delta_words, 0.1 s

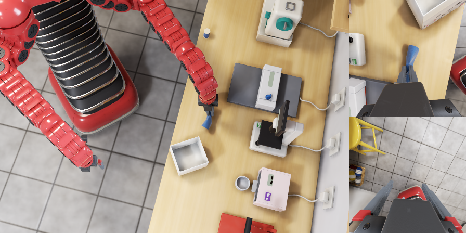R -317 1615 314, 0 100 0, -100 0 1, 80. L 188 1585 546, 18 97 -14, -98 19 8, 7. Camera 1657, 2 95 32, 100 -2 0

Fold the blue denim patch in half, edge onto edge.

R right 1 tipaway 0 L right 23 up 6 near 9 tipnear 1 cw 10 tipright 9 close 1
